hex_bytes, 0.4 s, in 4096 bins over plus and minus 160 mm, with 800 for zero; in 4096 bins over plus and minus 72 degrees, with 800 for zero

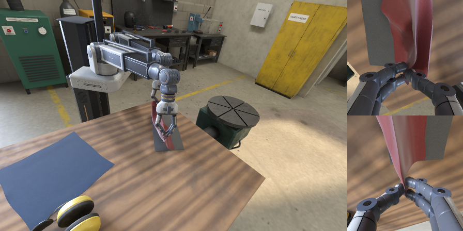R 33 490 526, 5 95 -30, 99 0 16, 0, tips 0 -7 146, 12 7 148, -12 7 148. L -14 494 775, 0 100 0, -99 0 -16, 0, tips 0 8 145, 12 -5 146, -12 -4 147. Camera 609, 8 60 80, 99 -14 0

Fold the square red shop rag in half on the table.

7EC7D97B680780A7FFFFC8008008008008008008008008007FC82A7B37F68057FFFFF800800800800800800800800800
